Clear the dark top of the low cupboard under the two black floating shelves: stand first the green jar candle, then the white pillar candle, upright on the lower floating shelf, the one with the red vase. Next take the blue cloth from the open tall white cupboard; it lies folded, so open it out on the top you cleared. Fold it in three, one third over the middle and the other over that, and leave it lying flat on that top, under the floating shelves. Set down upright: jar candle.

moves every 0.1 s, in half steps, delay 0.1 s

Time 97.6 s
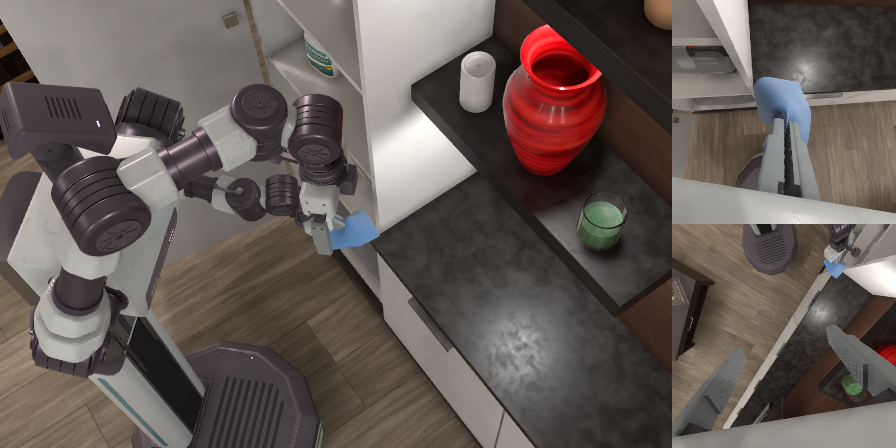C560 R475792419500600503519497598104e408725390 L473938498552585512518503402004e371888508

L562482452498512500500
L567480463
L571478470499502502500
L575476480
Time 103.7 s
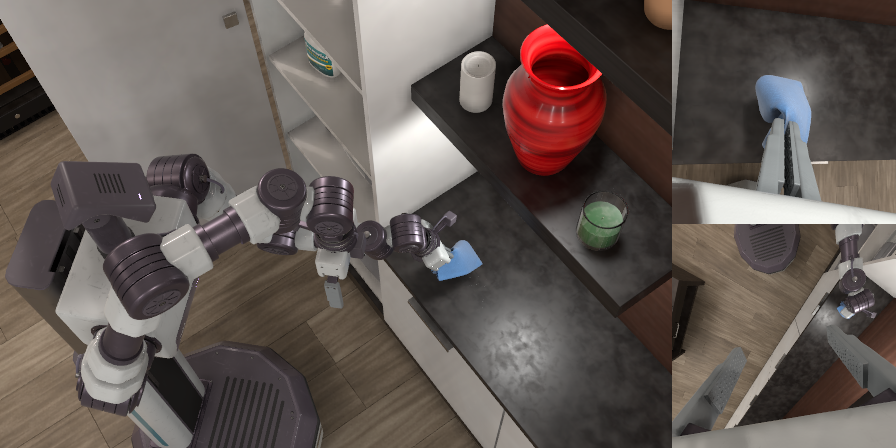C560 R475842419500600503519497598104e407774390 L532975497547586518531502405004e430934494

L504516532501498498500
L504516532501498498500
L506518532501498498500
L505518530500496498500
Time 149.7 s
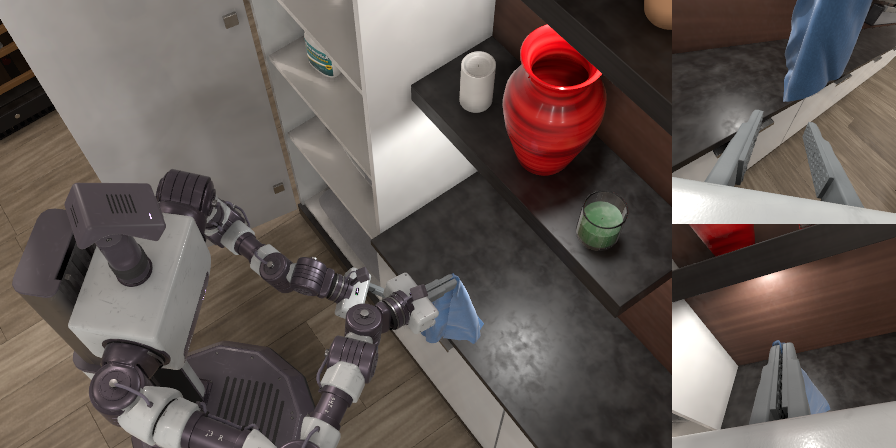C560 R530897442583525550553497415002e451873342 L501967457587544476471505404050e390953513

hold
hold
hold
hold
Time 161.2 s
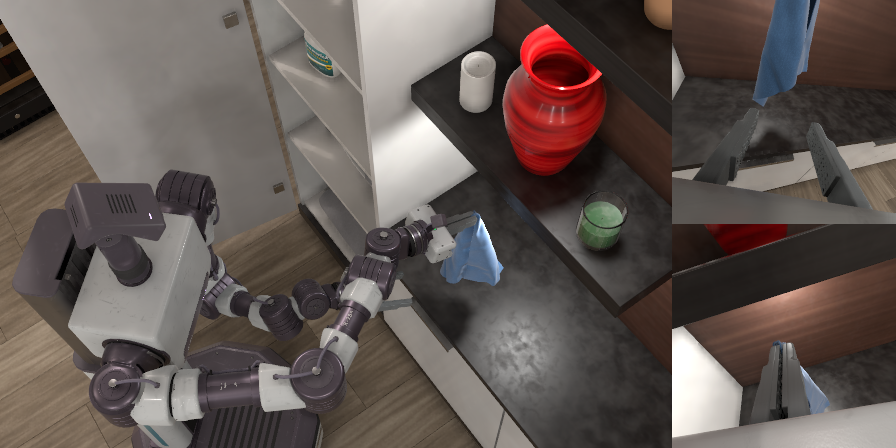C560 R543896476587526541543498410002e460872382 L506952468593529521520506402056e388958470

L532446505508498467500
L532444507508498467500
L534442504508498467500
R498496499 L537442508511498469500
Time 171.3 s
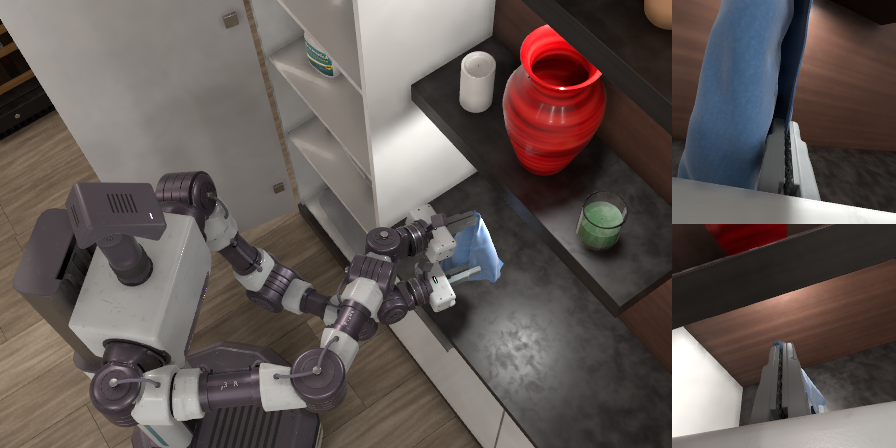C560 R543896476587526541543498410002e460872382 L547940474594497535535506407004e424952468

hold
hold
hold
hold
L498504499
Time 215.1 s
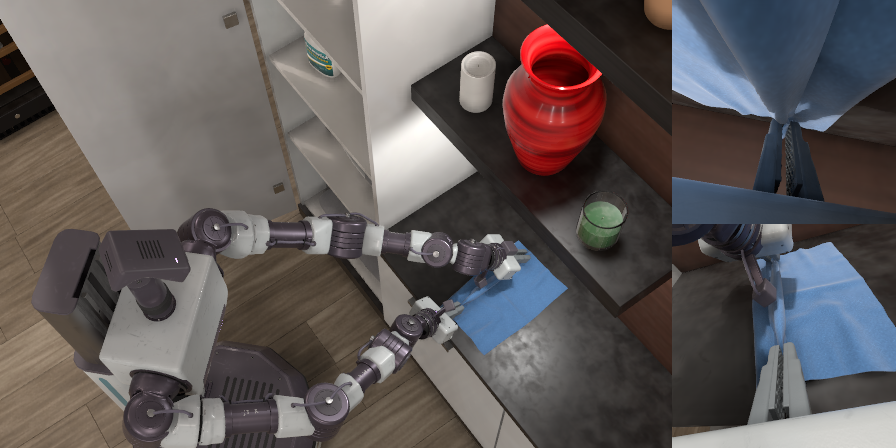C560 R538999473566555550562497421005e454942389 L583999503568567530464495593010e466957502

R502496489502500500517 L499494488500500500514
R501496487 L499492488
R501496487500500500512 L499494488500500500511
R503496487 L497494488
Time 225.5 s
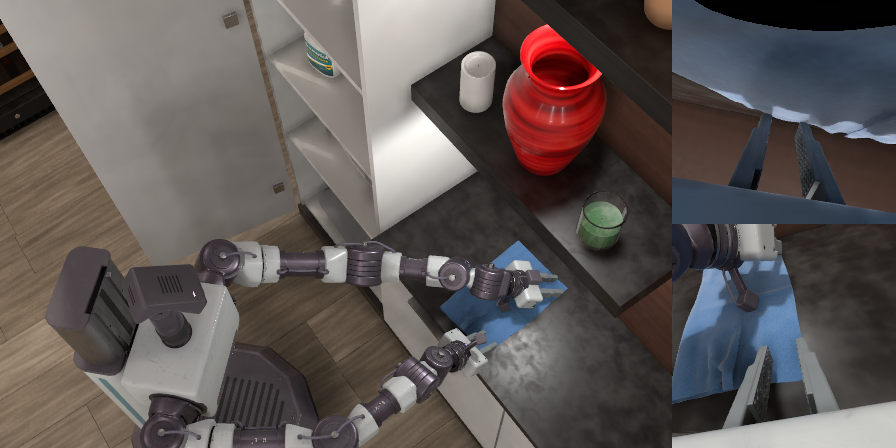C560 R553999451566559547560497420030e459954376 L600999481581556517483495598030e476976491

R498508499499500502500
hold
hold
R498508499500500502496 L496508501500500502495
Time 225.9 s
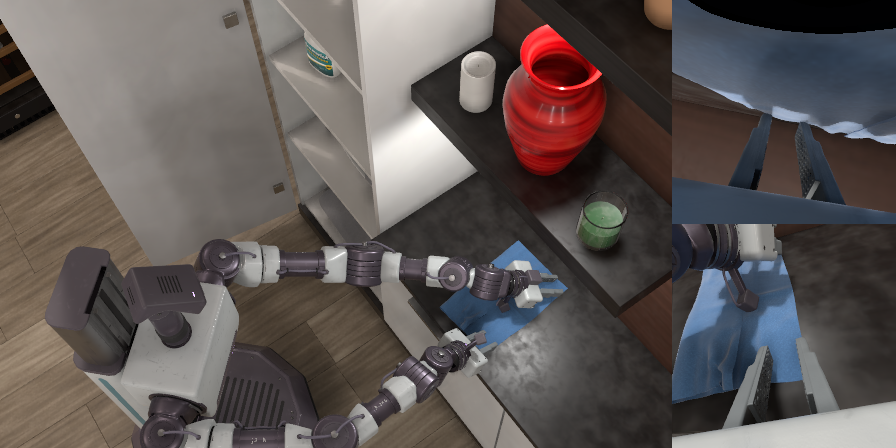C560 R553999451566559547560497420030e459954377 L600999481581556517483495598030e476976491

R496508501
R495508503499500502493 L497508503500500502490
L495506505
R495508503499498502496 L496506507500500502497
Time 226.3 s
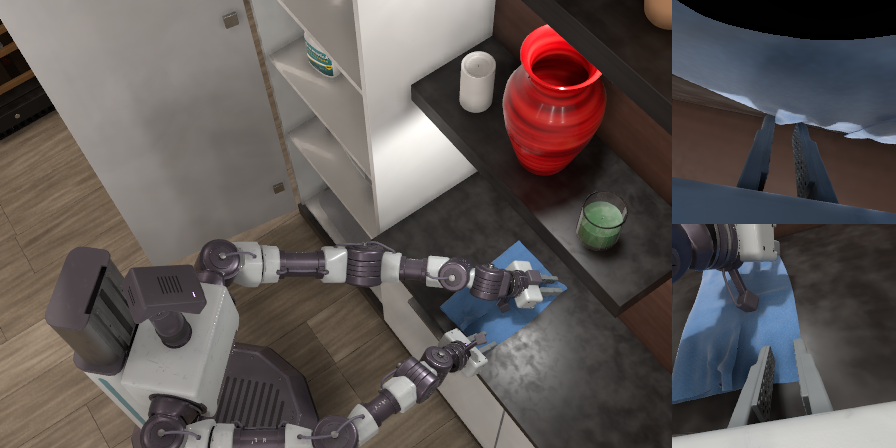C560 R553999452566559547560497420021e459954377 L600999481581556517483495598020e476976491

R493506506 L496506509
R493506506500500500496 L498506509500500502497
R493508506 L496508509
R495506503500500502496 L496506507500500502496
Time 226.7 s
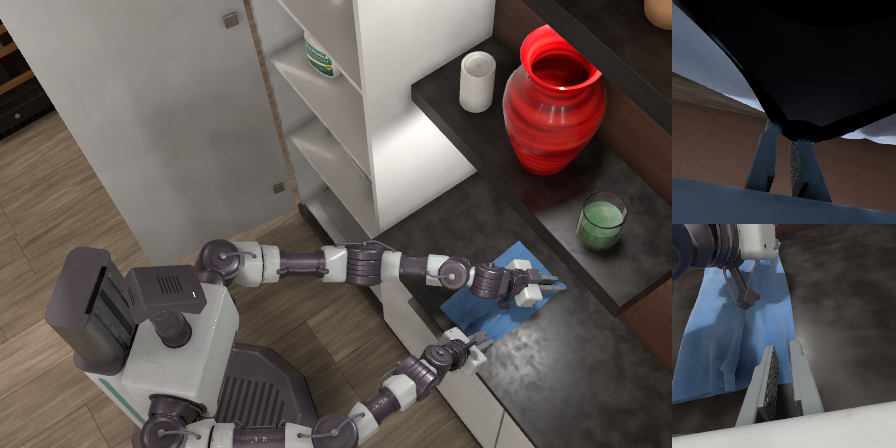C560 R553999453565559547560497420014e459954377 L600999482581556517483495598014e476976492

R493506504 L496508509
R493506506499500502495 L498506509500500502495
R493508506499500502495 L497506511500498502495
R493508506 L497506511
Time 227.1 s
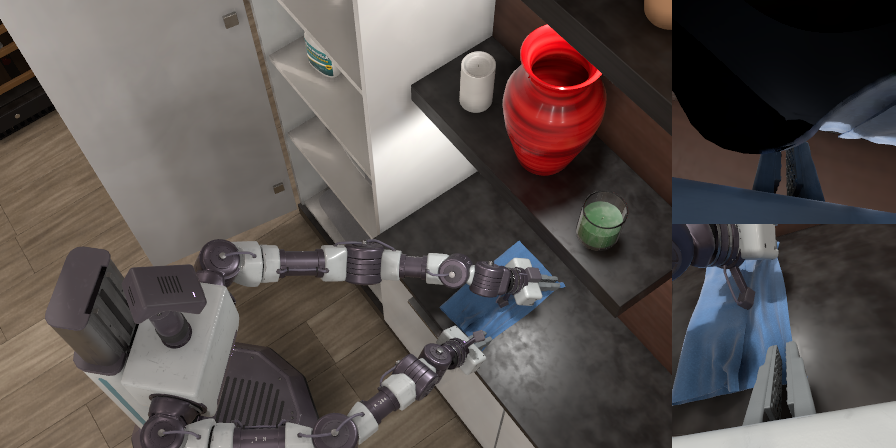C560 R552999454566559547560497420005e459955378 L600999483581556516484495599005e476976492

hold
R494506499 L498506507
hold
hold
hold
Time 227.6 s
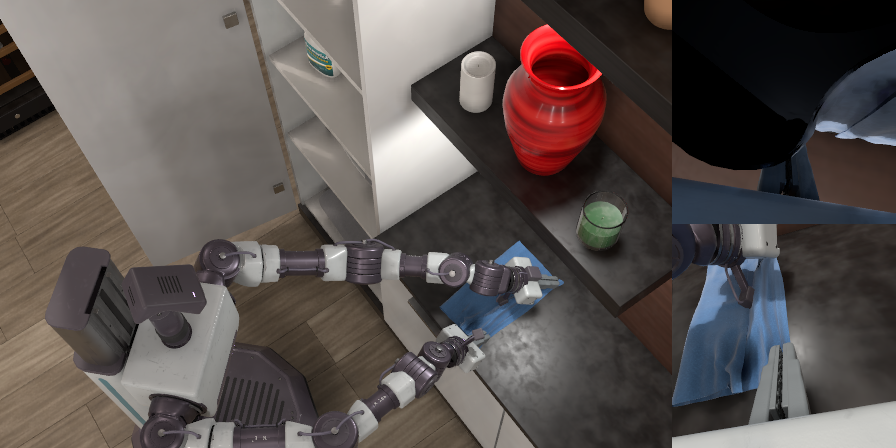C560 R552999455565559547560497420002e459955378 L600999484581557517483495598002e476976493

R496500499 L495500505
R494494499499498502500 L493494506
R492486502 L489486507500498502500
R492478502 L487476507500498502500
R490474502 L487470507500498502500
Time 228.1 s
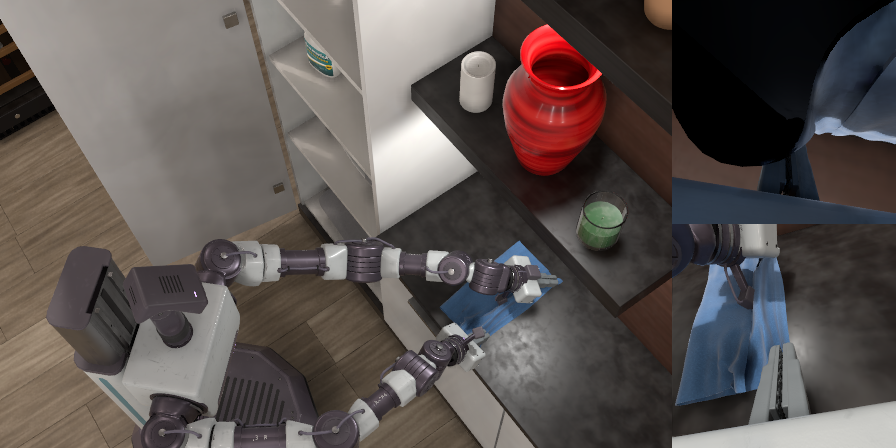C560 R551999455564560547561497421002e459953378 L599999485580558517483495598002e476976495

R491476504 L490474509500496502500
R489478507500498500500 L488476511500496502500
R488478509 L489478513500496502500
R488480509 L487480515499494504500
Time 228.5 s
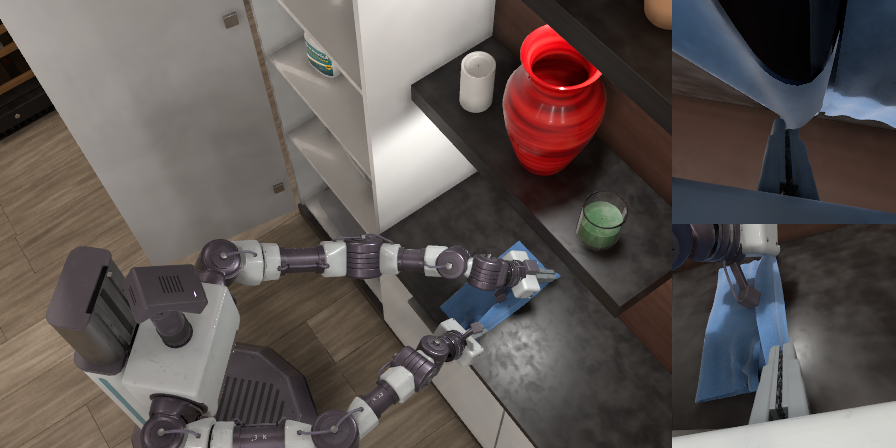C560 R550999457564560548562497421002e460951378 L597999486579559519481494598002e475976496

R488482509 L487482515499494504500
R486484512500498500500 L483484516499494504500
R485484514 L481486517499494502500
R483486516500498500500 L482486519499494504500
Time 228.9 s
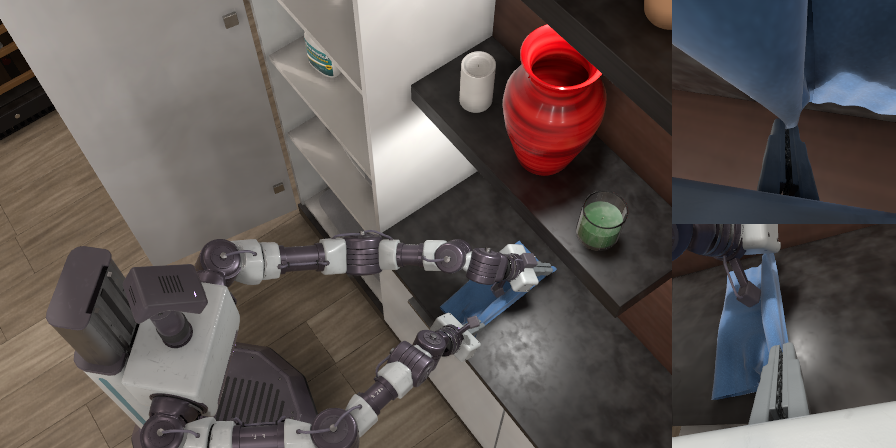C560 R548999459564560548562497422002e460949378 L595999490576561522477494597002e475975498

R483488514500498500500 L482490519499494504500
R483492514 L484490518499492504500
R483496514500498500500 L483498516499492504500
R485498514 L487498513
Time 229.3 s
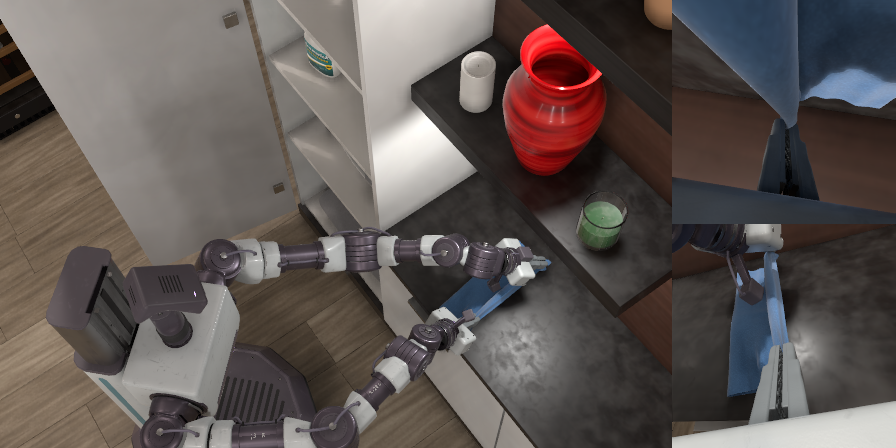C560 R545998463563560549563497422002e460948379 L592999494573564525473494596002e475975500

R488498509500498500500 L488500511499496502500
hold
L494498501
hold
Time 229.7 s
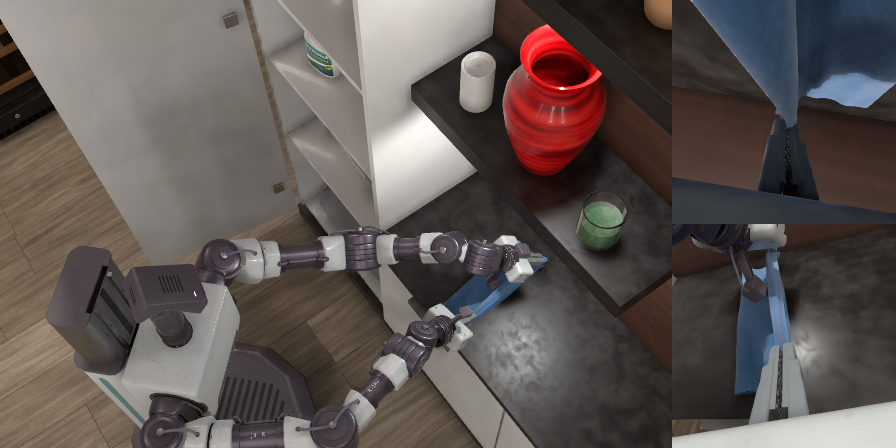C560 R544998464563560550564497423002e460948380 L591999495572565526471495595002e475976501

hold
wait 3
L500500498
hold
hold
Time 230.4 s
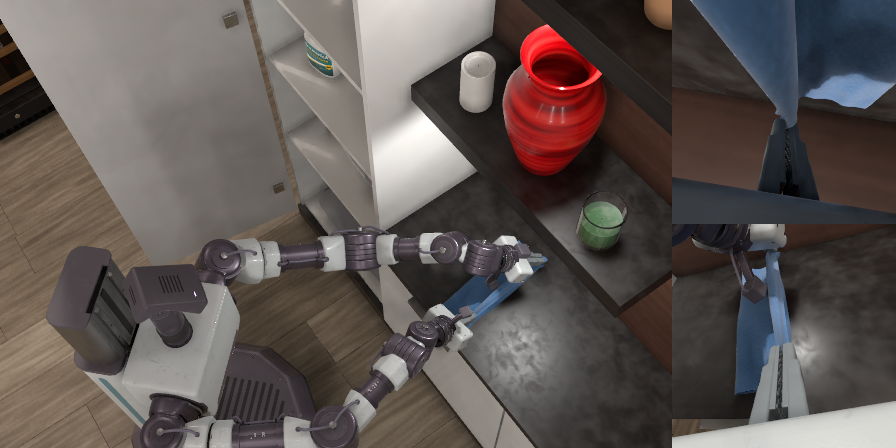C560 R544998464563560550564497423002e460948380 L591999495571565526470495595002e475976501

hold
R495498503 L493496506500498500500
R490500509501500498500 L488498511500496502500
R486502512 L483500514500496502500
R484504512 L483502514499494502500
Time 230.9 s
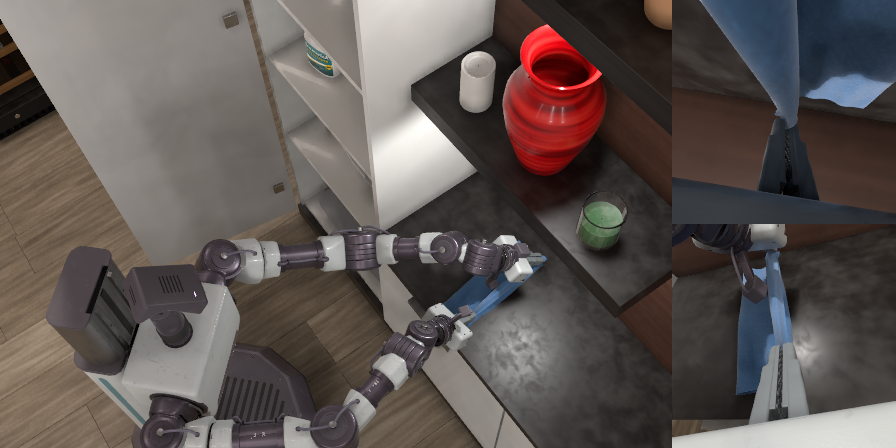C560 R543998466563559550564497423002e460948380 L589999497570566527469494595002e474976502

R487504513500498500500 L483504516499494502500
R485506514 L483504516499494504500
R486508512500498500500 L483508514499494504500
R486510512 L484510512499494502500
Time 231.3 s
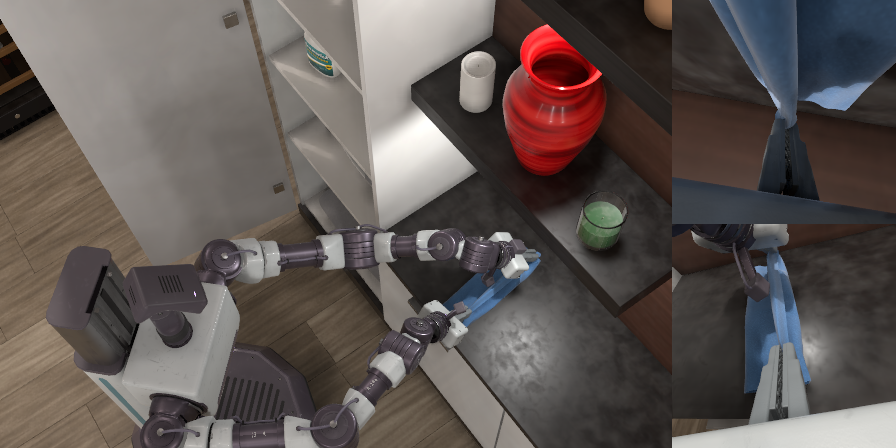C560 R541999469563559551565497424002e460950381 L587999500568567529466495594002e473978503

R490510511500498500500 L486512512499494502500
R490512509 L488512511499494502500
R490512509 L490512511499496502500
R489514507 L490514509499496502500
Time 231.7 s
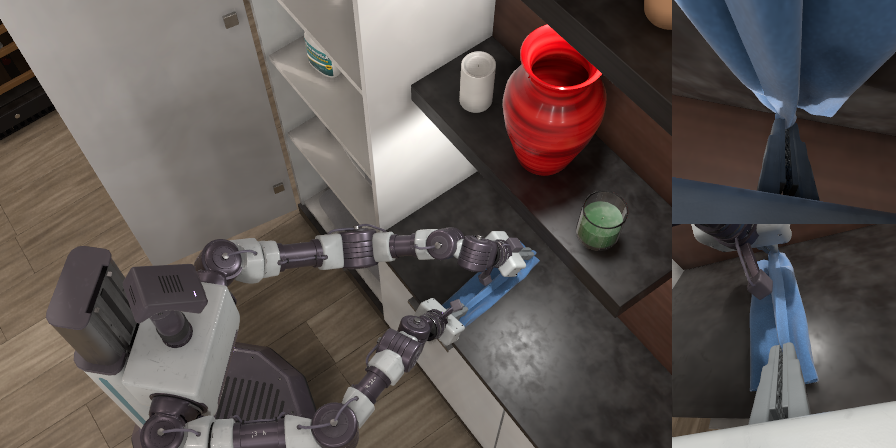C560 R539999471562559551565497424002e459951382 L585999503566569531462495592002e472979504

R493512506 L491512506500498502500
R494508501 L493508504500498502500
L496502501
R498500499
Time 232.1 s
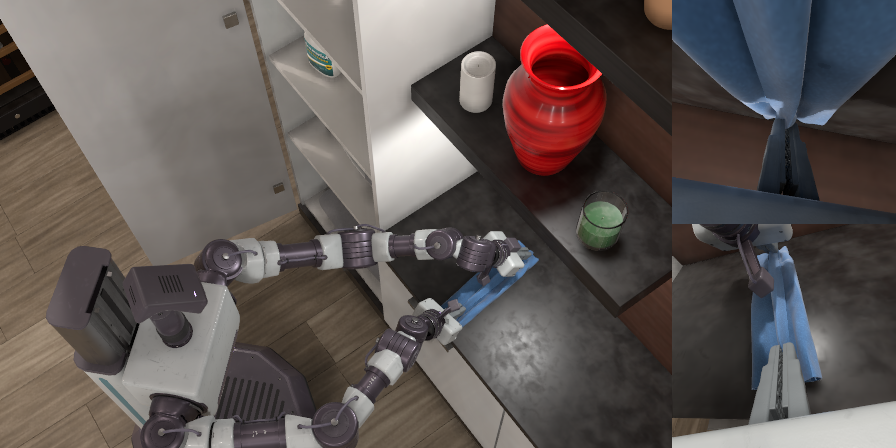C560 R538999472562559551565497424002e459953382 L583999504564570532461495592002e472980505

hold
L498498499
hold
R496496499500498500509 L496498501500500500509
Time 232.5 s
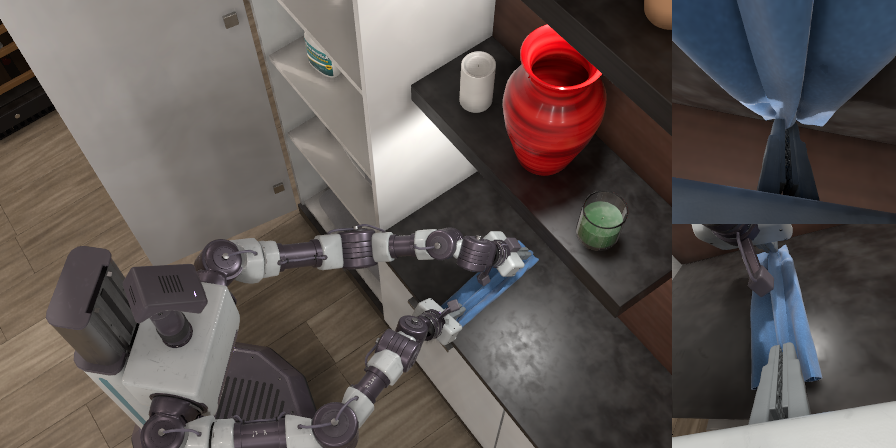C560 R538999472562559551565497424002e459953383 L584999504564570532460495592002e472980505

R492496502 L493496504e500508498
R488494503500498500516 L489496507500500500517
R487496505 L489496507
R489494505500500500510 L492494508500500500513
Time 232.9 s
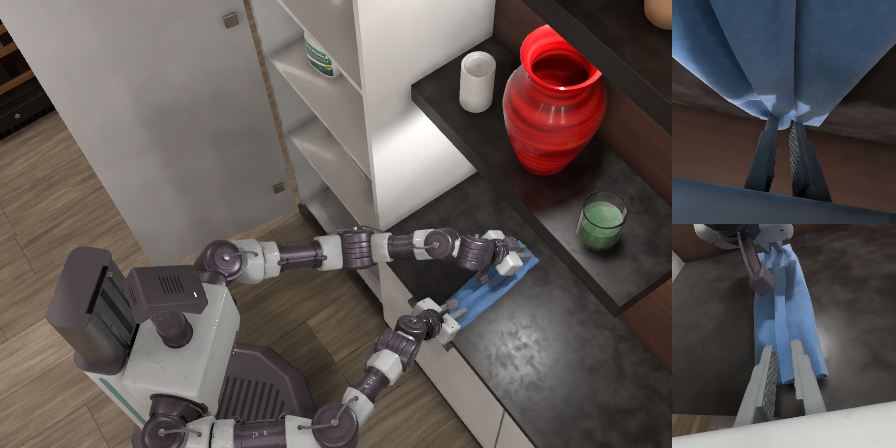C560 R537999473561559552566497425020e459953382 L582999505564570531461495592020e471982505

R489494505 L490496509
R487494505500500500513 L489496507500500500513
R487494505 L489496507
R487494505500500500513 L491496506500500500513
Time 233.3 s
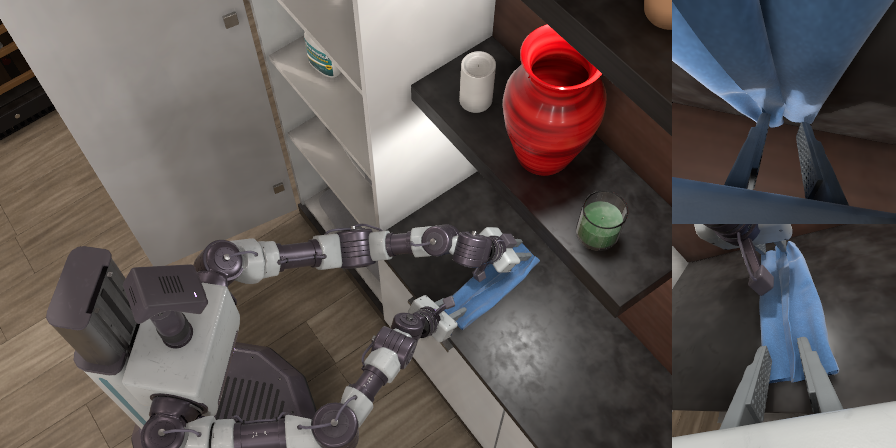C560 R535999474561560552566497425037e459952382 L581999507564570531461495592037e470983507

R488494503 L492496508
R488496503 L491496506
hold
hold
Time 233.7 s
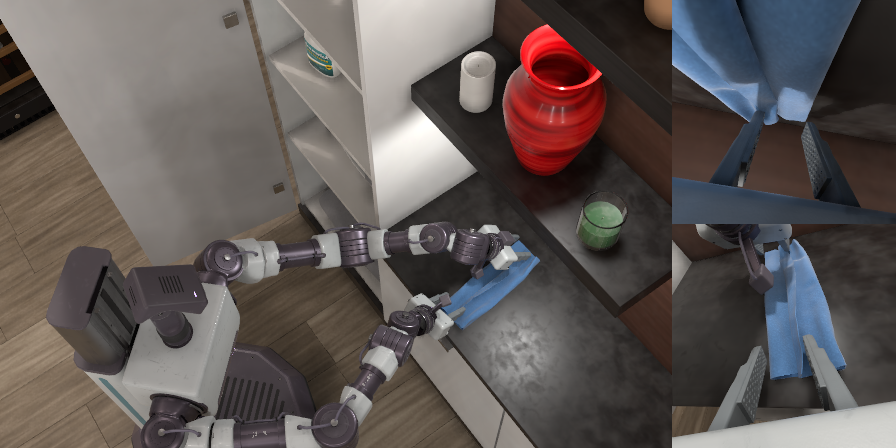C560 R533999475561560552566497425046e459952382 L580999509564570531461495592046e470984508

hold
hold
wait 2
R498500500 L498488499
L498480499500502498500
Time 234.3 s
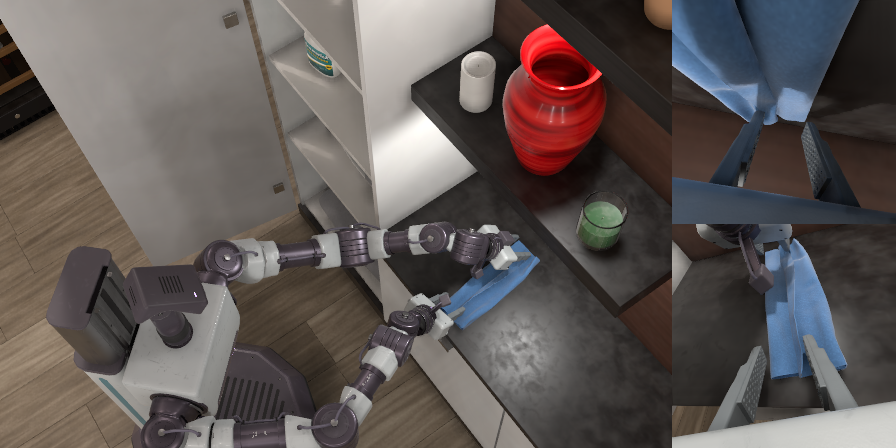C560 R533999475561560552566497425046e459952382 L580999509564571531461495592046e470984508

R495500503 L498476499
R493498504 L496476499
R491496506 L498476499
R491494506 L497478497
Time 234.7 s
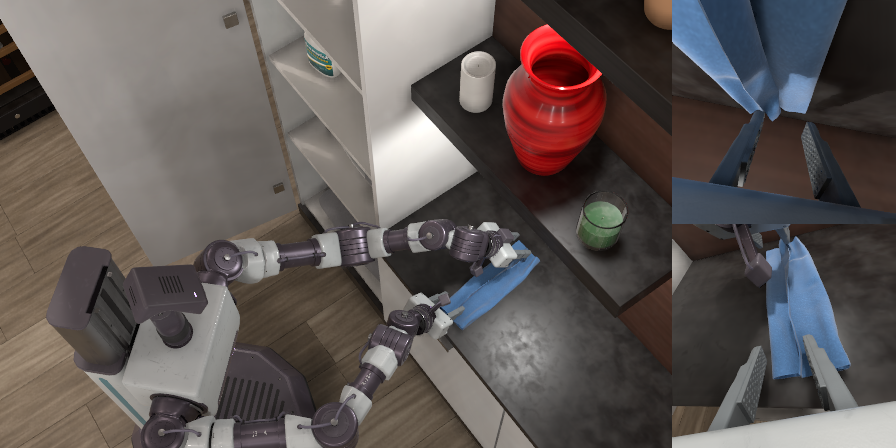C560 R532999476561560552566497425046e459952383 L580999509564570531461495592046e470983508

R490494509502498500500 L498484499
R488496511 L498486499
R490498511 L498490499
R488498511 L498492499
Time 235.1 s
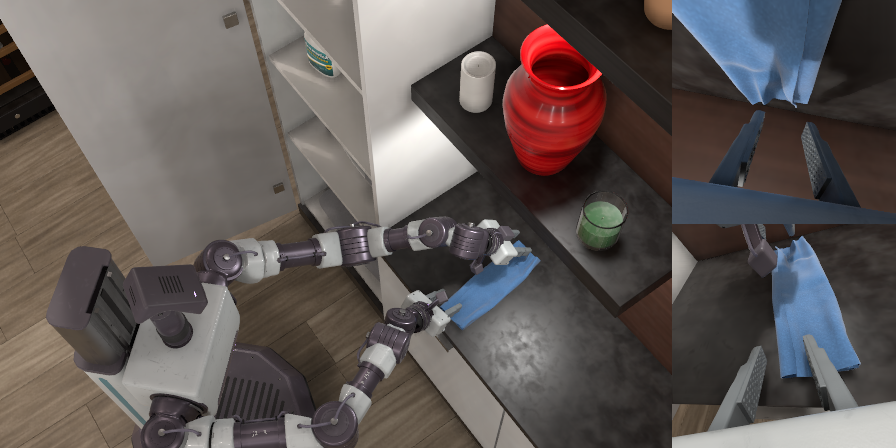C560 R531999478561559553567498426046e459952384 L580999508564570531461495592046e471982507

R490498509 L496494499
R490500509
R491500506
R491500506500498498500
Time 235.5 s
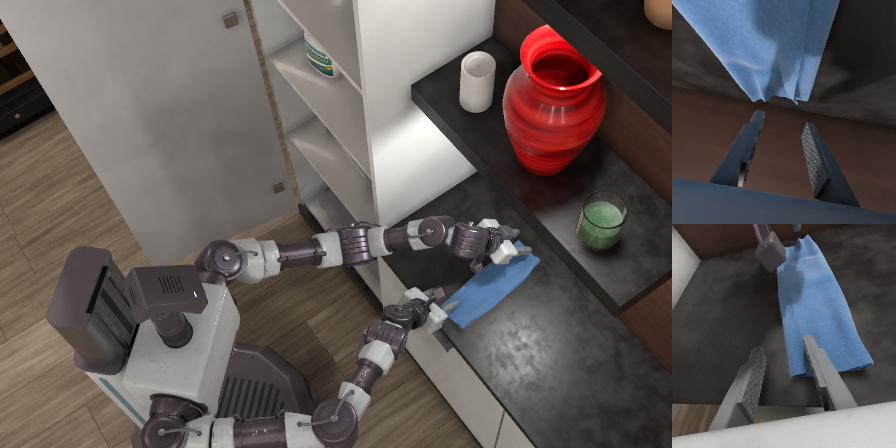C560 R529999480561559553567498426046e459953385 L579999508564570531461495592046e471982507

hold
hold
hold
R502494500500502502500 L503500497502498500494
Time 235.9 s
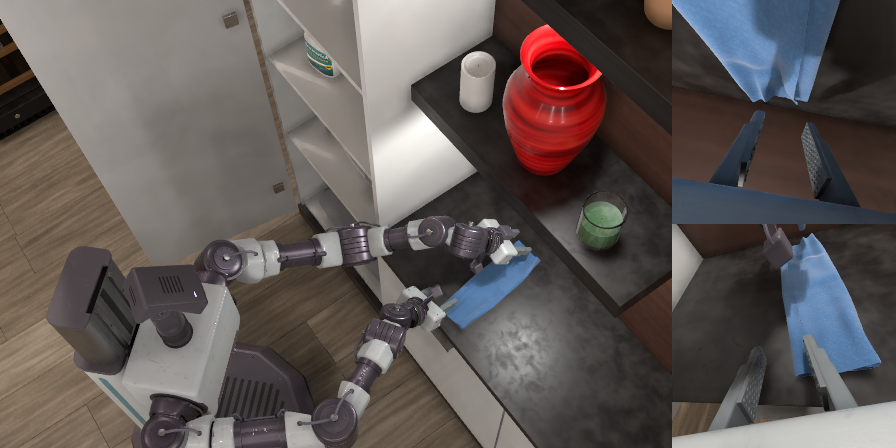C560 R529999481561559553568497426046e459953385 L579999508564570531461495592046e471982507

R504488501 L507500496502498500484
R504478501500502500500 L511498493501500498500
R505474497501502498490 L508494490501502496478
R506476492 L507496486
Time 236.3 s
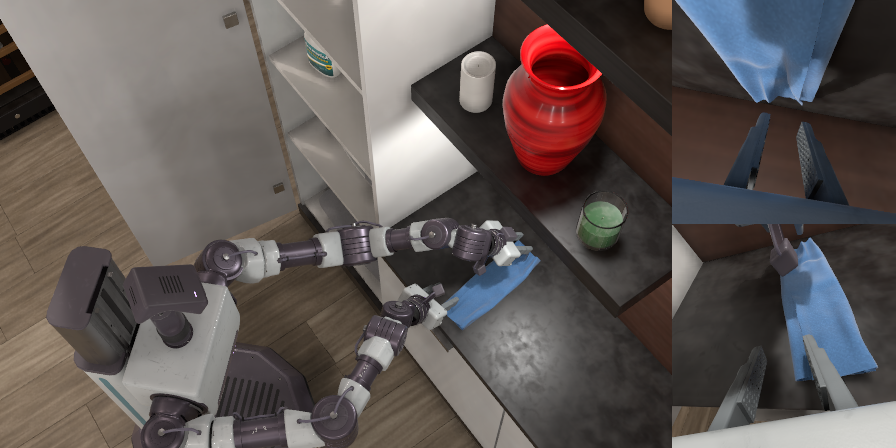C560 R530999481561559552567497425046e459951386 L581999508565569531461495592029e471980507

R507484488501502498482 L507496486503502495487
R509490487501502498500 L509496486503502495500
R511492485501504498488 L507496488503502495494
R516494480 L507494488501502496500
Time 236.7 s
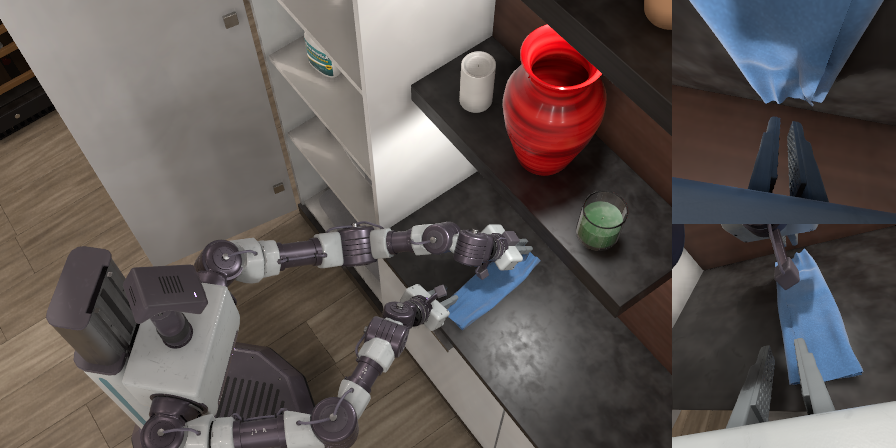C560 R532999479563558552565497424021e459950384 L584999505567567532462495592009e472980506

R519496477501504498488 L507496486501502496500
R524496472503504497500 L507496486503500495500
R525498469 L507498486503502495500
R530496464503502497500 L507498488502502493500
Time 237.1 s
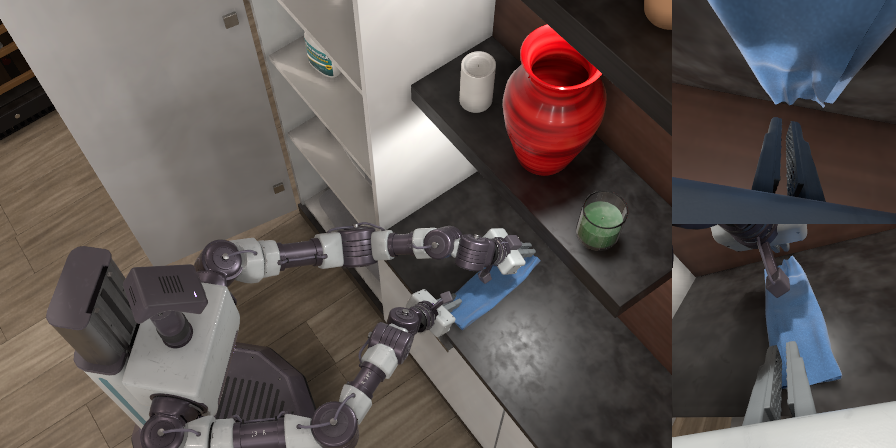C560 R537998474565556551563497423009e460951381 L586999502570564532463494593009e472979506

R530496464503504497500 L508500490502502493500
R527498467 L506500490
R519498477501502498500 L502498493501500498500
R509498486 L499496496501500498500
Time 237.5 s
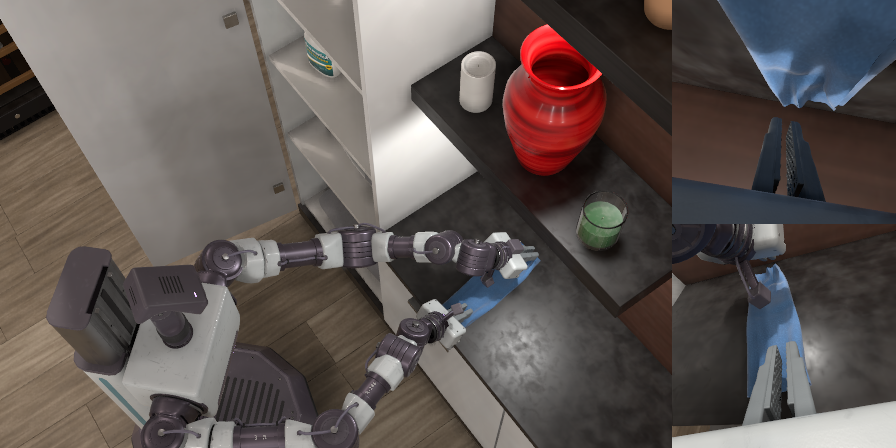C560 R542998468566555551562498422009e460951379 L587999501572562532463494593009e472979506

R502498493
L498498499
hold
hold
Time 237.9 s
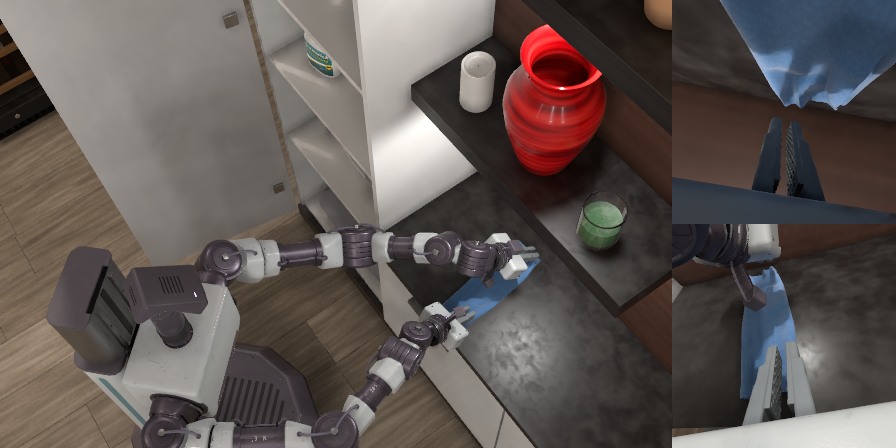C560 R543998467567554551562497421009e460952378 L587999500572561533463494593009e472980506

R492498502500500500510 L495498503498498500508
R484498504500500498521 L490500511498494500516
R481498507 L487504515498490500500
R481500507500500500523 L487506515500490500513
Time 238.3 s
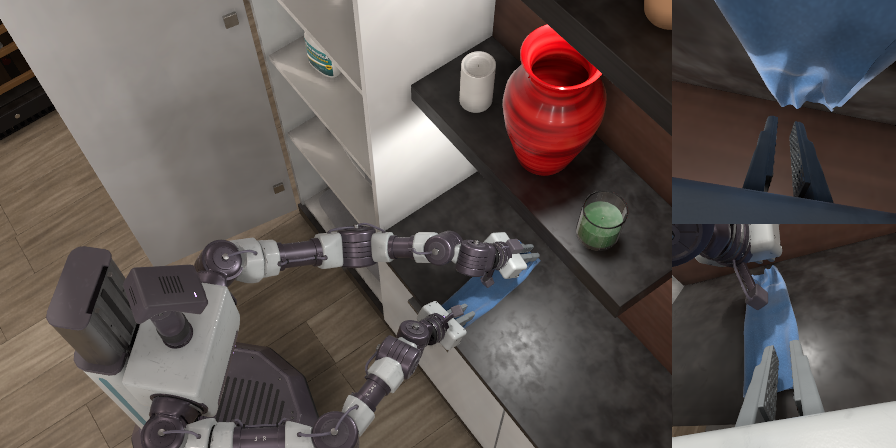C560 R541998468567554551562497421025e460952377 L586999502571562534460495591025e472980506

R483504506 L489506515500490500500
R485508506500500500509 L489508513502490500500
R488510503 L492512508502492500500
R490510500 L495512503500494500506
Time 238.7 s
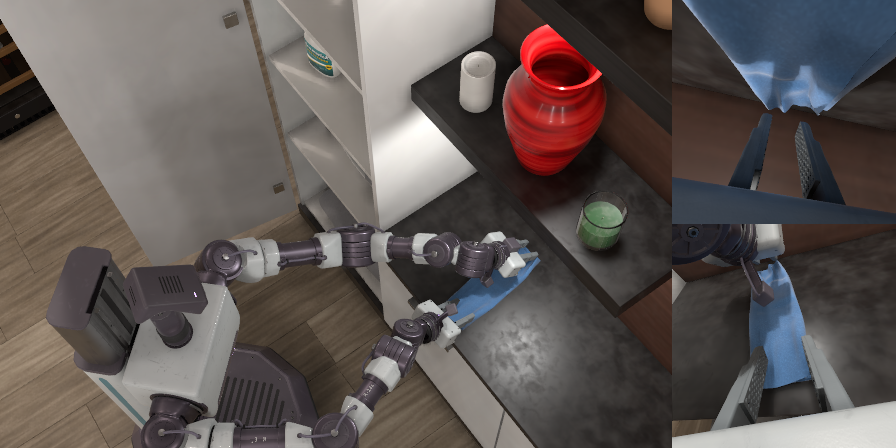C560 R539999469567554551562497421042e459952377 L585999505569561539454495589030e471980507

R494510499 L496510499
R498510499502500500504 L497508497500498500508
R500510498 L499508494
R499510496 L499508494500500498507
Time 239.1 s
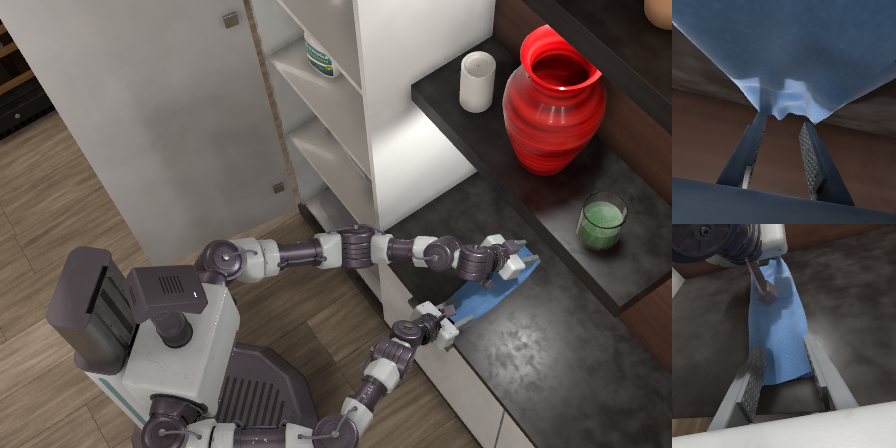C560 R538999469567554551562497421046e459955377 L585999505568562540452495588042e471981506

R497508497 L498506492
R497506497 L497504495500500500504
R498504499 L499502496
R498502499 L499500496
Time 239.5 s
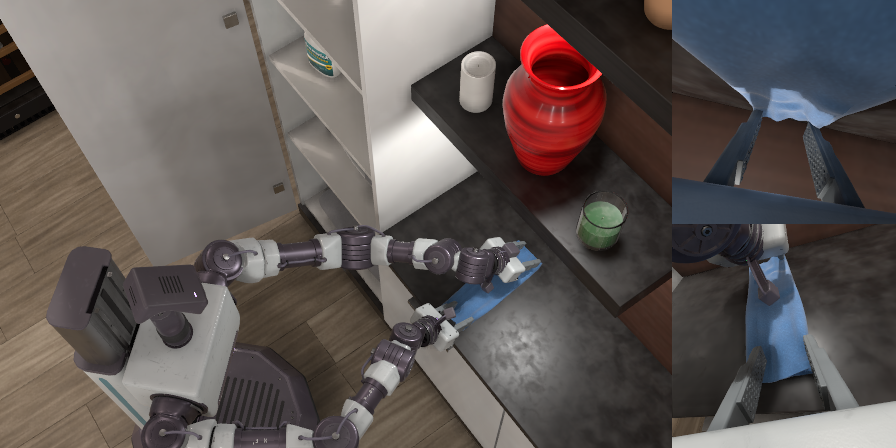C560 R538999469567554551562497421046e459956376 L585999504568562540452495588051e471982506

hold
hold
R498498499
L498498499
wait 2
R498502499 L498500499
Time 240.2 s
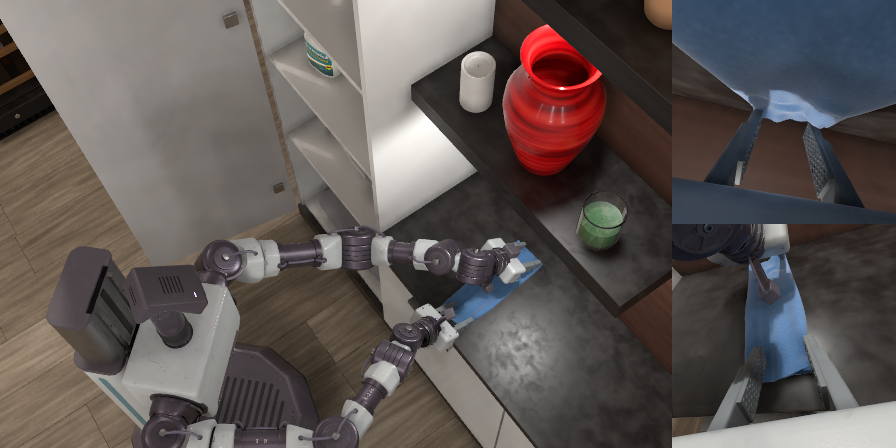C560 R538999469567554551562497421046e459956376 L585999504568562540452495588051e471982506

R498504499 L498502499
R498504499 L498504499
R498504499 L498504499
R498504499 L496504499
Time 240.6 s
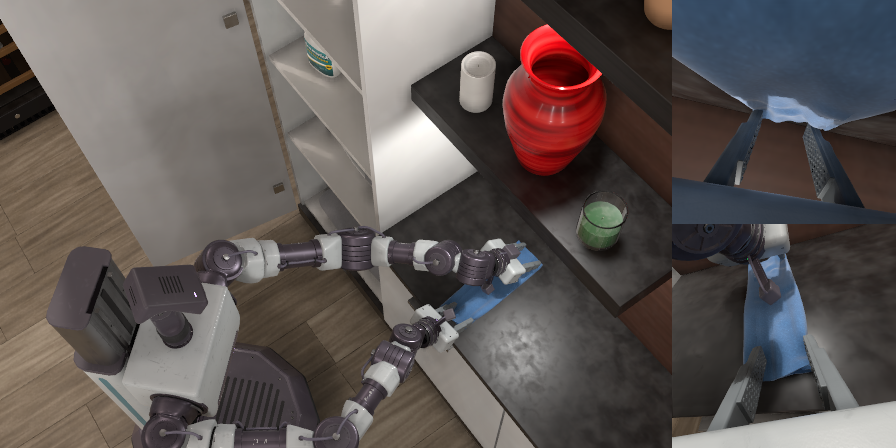C560 R538999469567553551562497421046e459957376 L585999504568562540452495588051e471982506

R498504499 L498504499
R500504498 L498504500
R500504498
hold
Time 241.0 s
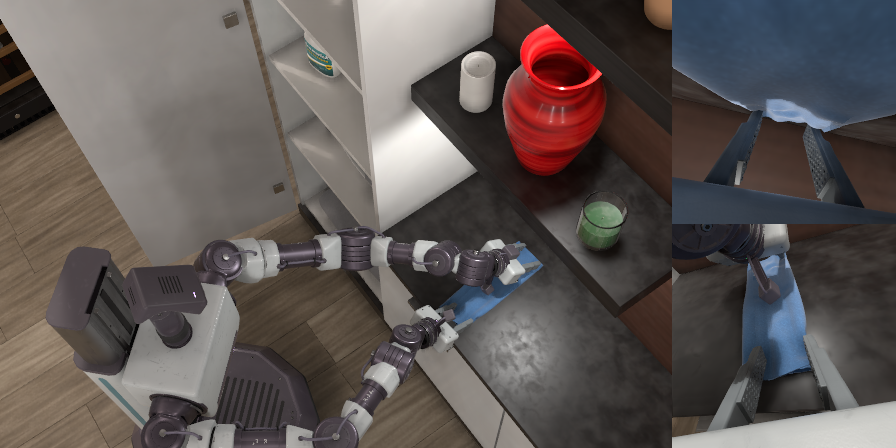C560 R538999469568553551562497421046e459958376 L585999504568561540452495588051e471982506

hold
R498494499498500500500 L498496499
R498486499 L498488499500500502500
R498476500 L498478499
R498468500 L496468499
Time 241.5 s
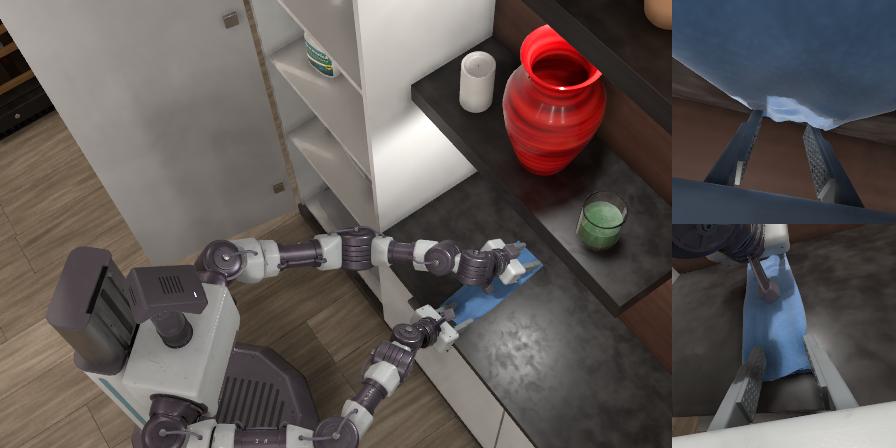C560 R538999469567554551562497421046e459956376 L585999504568562540452495588051e471981506

R498464499 L493462498
R498466499 L491464496
R498470499 L488470493
R498474500 L486474491
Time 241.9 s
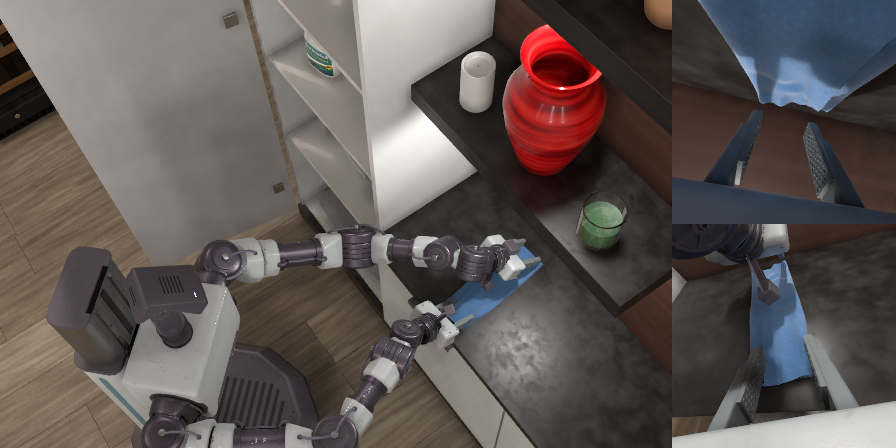C560 R538999469567554551562497421046e459953376 L584999503568562540453495588051e472980506

R498484500 L490482494
hold
R498498499
L498498499502500500500
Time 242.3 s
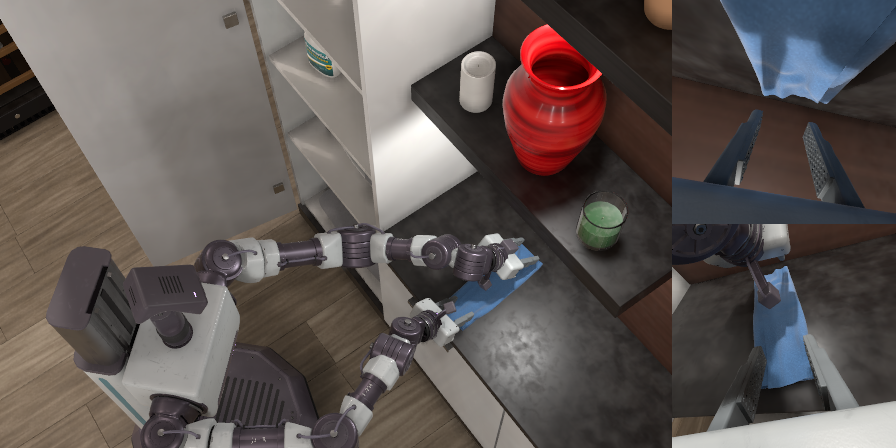C560 R538996469567554551562497421046e460951377 L583998502568562540453495588051e472980506

hold
hold
hold
R498496499 L498496500
R498488499e501490504 L498486500e501488496
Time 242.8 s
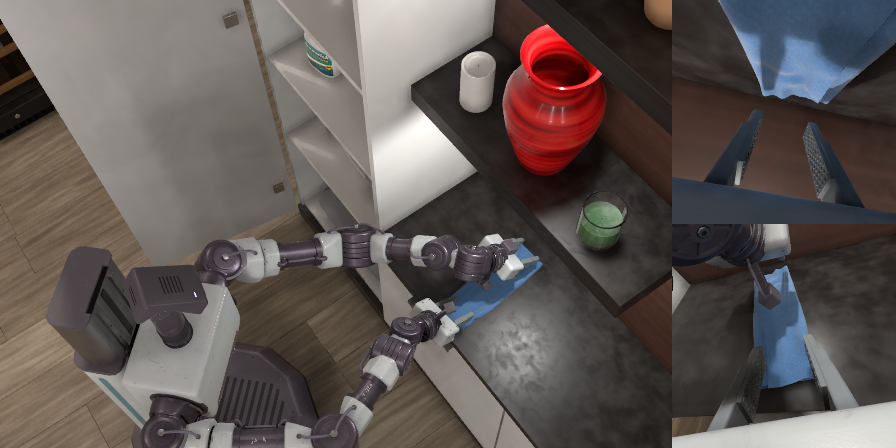C560 R538996469567554551562497421046e460951376 L583998502568561541453494588051e472980506

R498474499e499478504 L498474499e501476496
R498460499e499464504 L495460497e501462496
R498452499e499458504 L496452499e501454496
R498442499e499450504 L498442499e503446495
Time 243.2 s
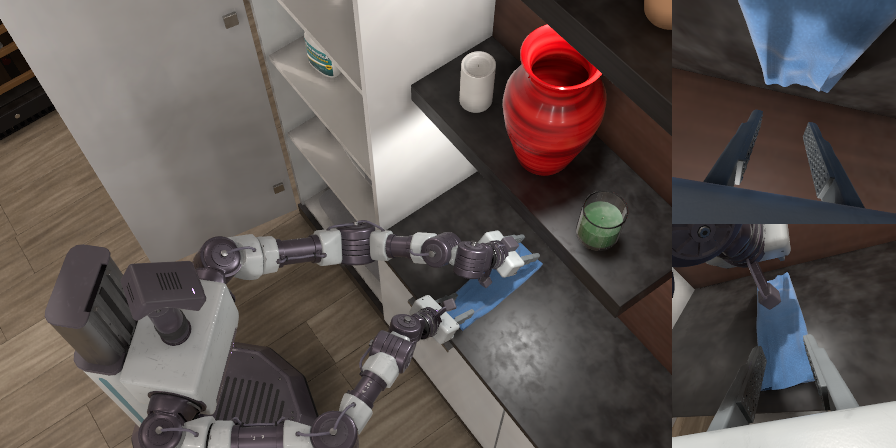C560 R538991469567554551562497421046e460947376 L583993502568561541452494588051e472976506

R498438499e501446504 L498438499e505444495
R498442499e501450504 L498442499e505446495
R498450499e499454504 L498448499e503450497
R498458499e499462504 L498456499e503454497
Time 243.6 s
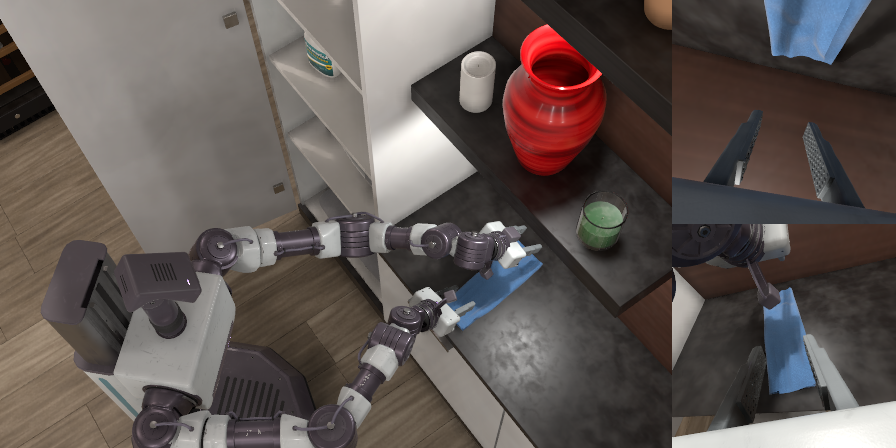C560 R538979469567554551562497421046e460933376 L583980502568561541453494588051e472963506

R498458499e499462504 L498458499e501456496
R498454499e499458504 L498452499e503454495
R498454499e499460504 L498456499e501454496
R498452499e499460504 L496452499e501452496
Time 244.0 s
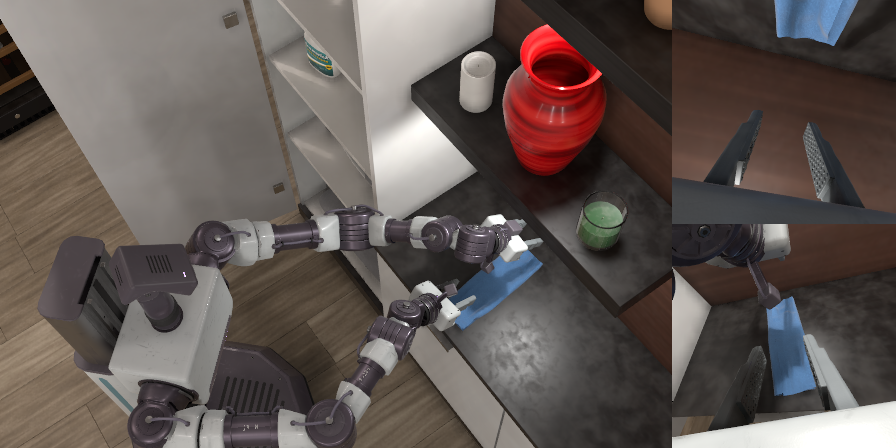C560 R538971469567554551562497421046e460927376 L583973502568561541453494588051e472957506

R498452499e499456504 L496452499e501450496
R498448499e499452504 L498446499e503448495
R498450499e499454504 L498448499e503448495
R498450499e499454504 L498448499e503448495
